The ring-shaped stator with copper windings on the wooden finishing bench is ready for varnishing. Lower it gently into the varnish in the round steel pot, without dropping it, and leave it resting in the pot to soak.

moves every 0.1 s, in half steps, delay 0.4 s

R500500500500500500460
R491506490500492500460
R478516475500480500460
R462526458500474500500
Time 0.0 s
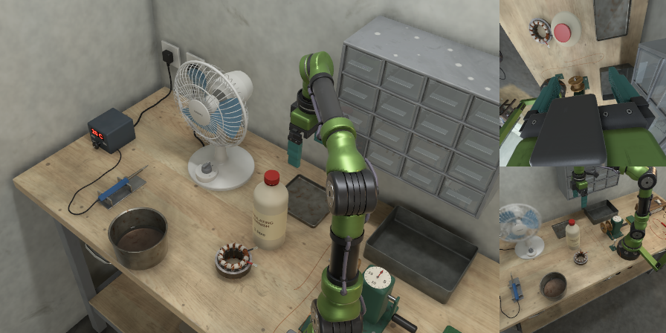C544 R533707480500600500564500577094e541660403

R448534443500472500461
R441540435500472500500
R440542433500472500500
R439544435500472500500
R440550437500472500500
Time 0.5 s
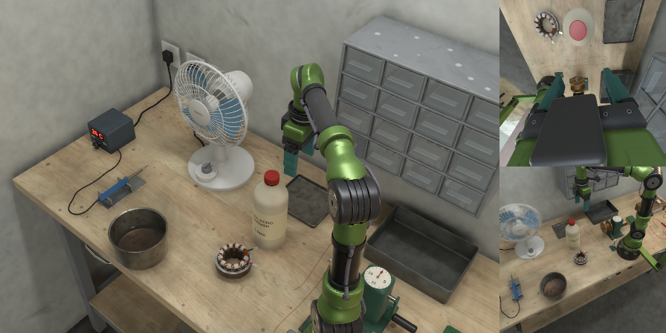C544 R525712471500600500549500587061e541659395

R444562448497472501500
R448572458497472501500
R453582471500474500500
R461588485500474500500
R467594497499472502500
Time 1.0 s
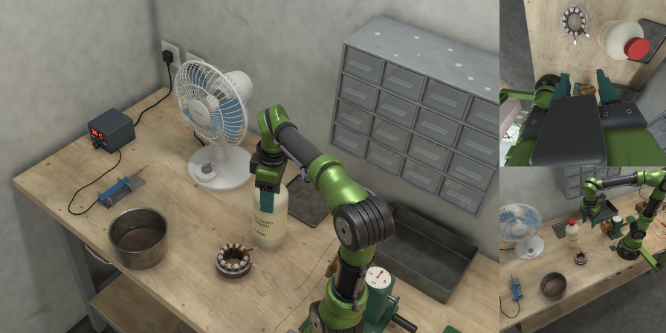C544 R508726454500600500524500597051e543659385

R472596505499472502500
R475594509502472501500
R476592509502472501500
R479580508500472500500
R484562506500472500500
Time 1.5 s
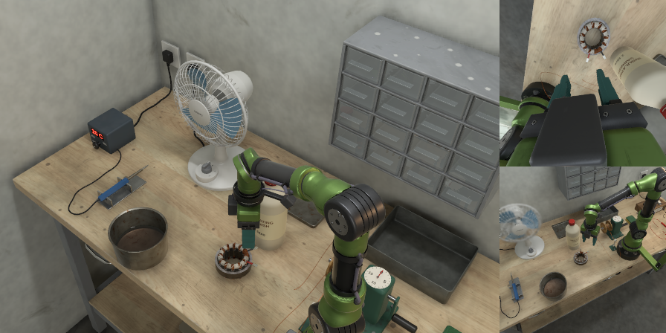C544 R498751450500600499497501600051e539659394

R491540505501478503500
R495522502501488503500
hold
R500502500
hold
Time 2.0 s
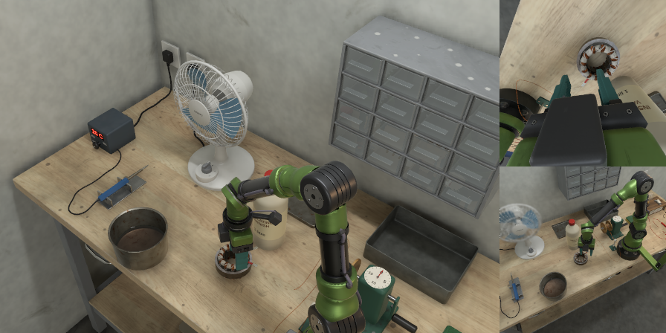C544 R493771452500600500472500596051e531662409

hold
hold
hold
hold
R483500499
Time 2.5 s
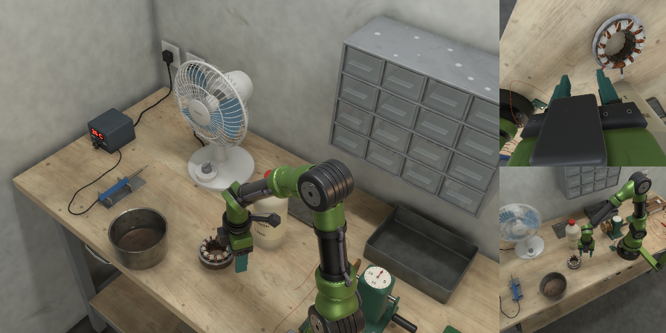C544 R493772452500600500471500596051e531662409

R462500501
R445500507
R436500516
R438500532
R446500544
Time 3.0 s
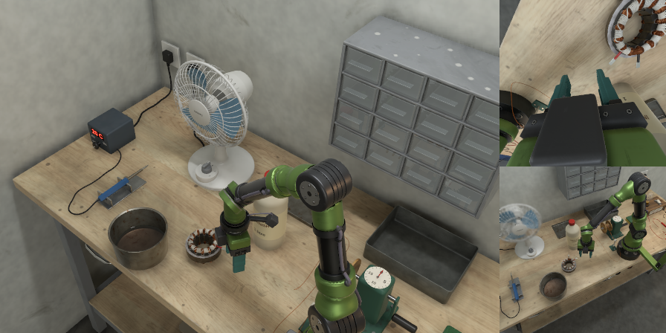C544 R489772452500600500471500596051e529663411

R463500545
R479500539
R489500526
R495500511
hold
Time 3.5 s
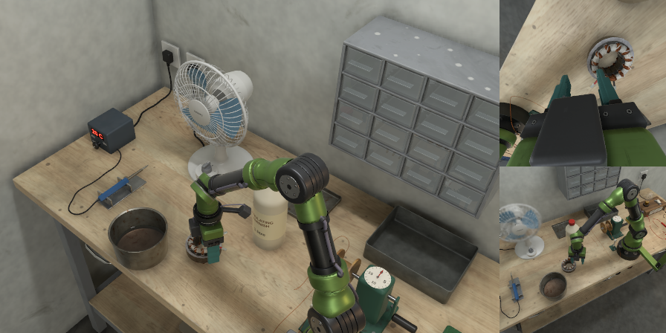C544 R474772461500600500471500596051e521668420

R499500502
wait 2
R500516500
R500534500
R500542500e492516523
R500542500
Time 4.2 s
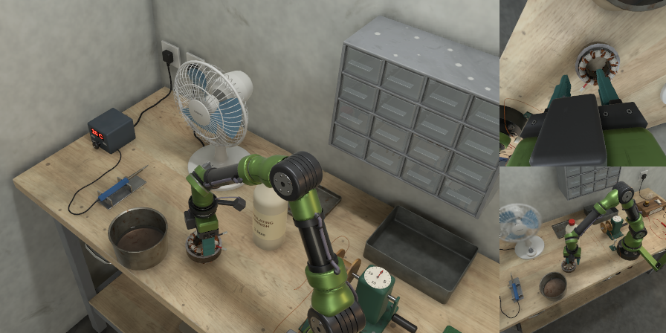C544 R472772465500600500471500596051e520669423

R502540501
R500534500
R500522500
R500512500
hold
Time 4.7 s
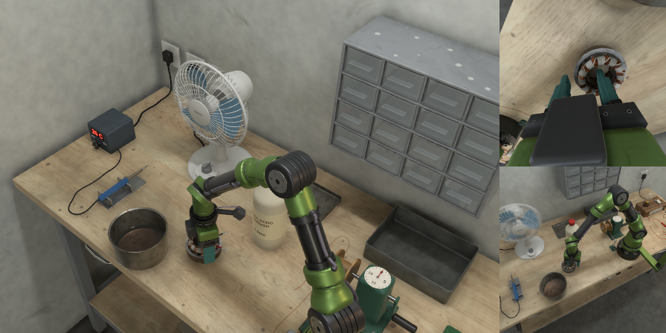C544 R472783465500600500471500596051e517673428

R500502500
R500500500
hold
R500500500501500498460
R500500500501500498460
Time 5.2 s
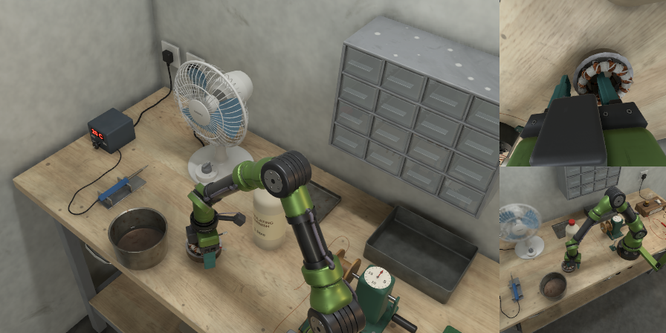C544 R472786465500600500471500596051e516675429

R500500500500500500460
hold
R500500500500500500460
R500500500500500500465
hold
hold
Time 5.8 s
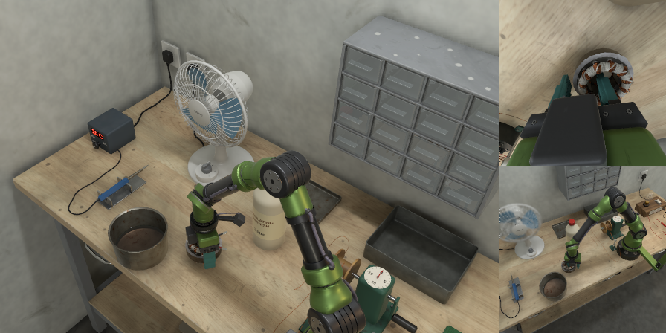C544 R472786465500600500471500596035e516675429

R499496502
R497484501
R495468502
R490446504
R483424504
R474410504
R468406504
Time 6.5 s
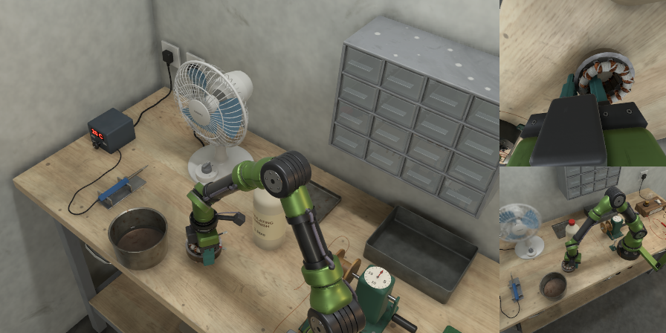C544 R472784464501600499471501596028e516674429

R460410502
R452416506
R436436507
R419460507
R410486507
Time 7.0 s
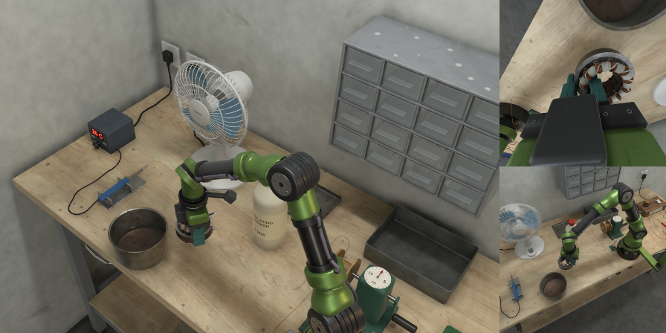C544 R465762465501600499471501596028e519669422

R407502510
R411508510
R421508507
R436506507
R452502506
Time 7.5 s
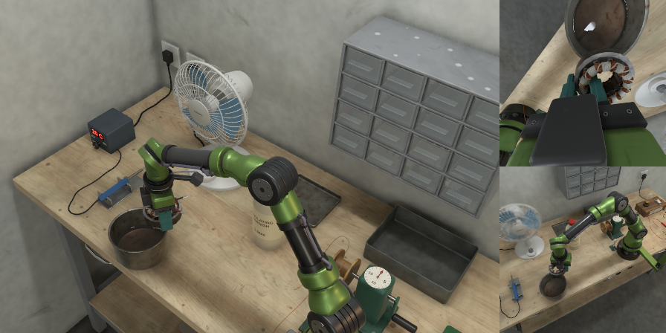C544 R443754467501600499471501596028e506678427

R472496505
R487494505
R496494505
hold
hold
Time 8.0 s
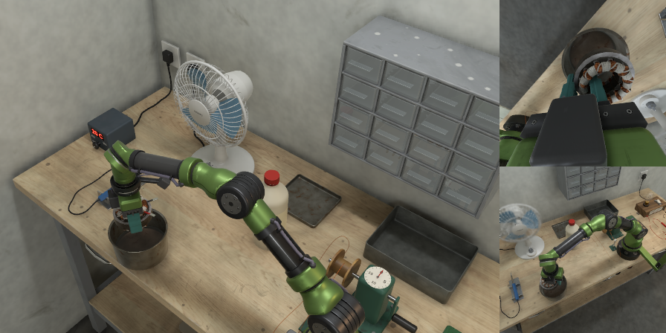C544 R428757468501600499471501596028e494690430

R498506504
R498522504504498502500
R501538503
R499544502
R499550502
R499550502
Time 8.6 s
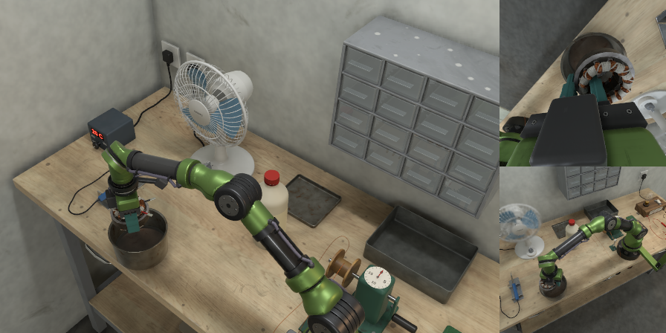C544 R427759469500600500471501596028e493691430

R500546500
R498536499
R500530500
R499524502
R499516502
